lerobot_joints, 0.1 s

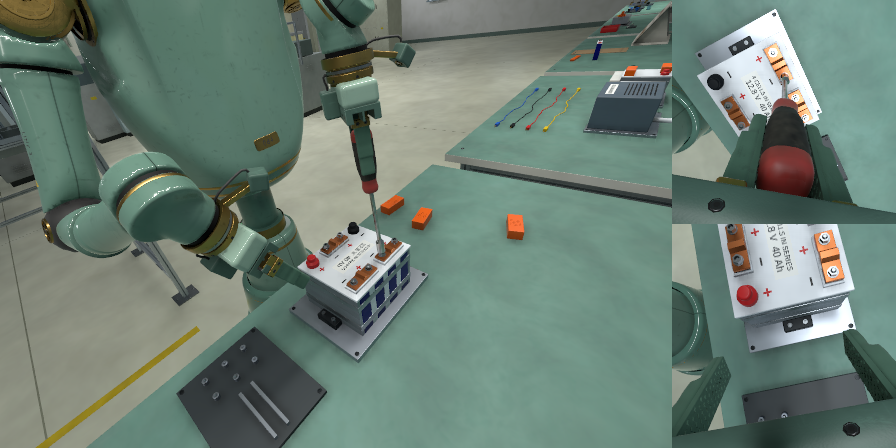R joints 5 19 -8 114 96 -128 -19, 346 -170 200, 1 50 -86, 100 -1 0, 94. L joints 108 6 -121 100 -101 68 -60, 397 2 311, 8 -1 -100, 77 -63 7, 29. Torso joints 523. Base. Camera 680 -335 504, -61 55 -57, 73 66 -15
{"right_j1.pos": 5.1, "right_j2.pos": 19.1, "right_j3.pos": -8.0, "right_j4.pos": 113.6, "right_j5.pos": 96.2, "right_j6.pos": -127.6, "right_j7.pos": -18.7, "right_grip.pos": 86, "left_j1.pos": 108.3, "left_j2.pos": 6.2, "left_j3.pos": -121.4, "left_j4.pos": 100.3, "left_j5.pos": -100.7, "left_j6.pos": 68.4, "left_j7.pos": -59.7, "left_grip.pos": 27, "t1.pos": 523.0, "forward.pos": 0.0, "left.pos": 0.0, "turn_left.pos": 0.0}

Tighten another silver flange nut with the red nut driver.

{"right_j1.pos": 5.0, "right_j2.pos": 19.1, "right_j3.pos": -8.0, "right_j4.pos": 113.6, "right_j5.pos": 96.2, "right_j6.pos": -127.6, "right_j7.pos": -18.7, "right_grip.pos": 86, "left_j1.pos": 107.1, "left_j2.pos": 7.1, "left_j3.pos": -119.9, "left_j4.pos": 100.3, "left_j5.pos": -102.7, "left_j6.pos": 70.1, "left_j7.pos": -32.5, "left_grip.pos": 18, "t1.pos": 523.0, "forward.pos": 0.0, "left.pos": 0.0, "turn_left.pos": 0.0}
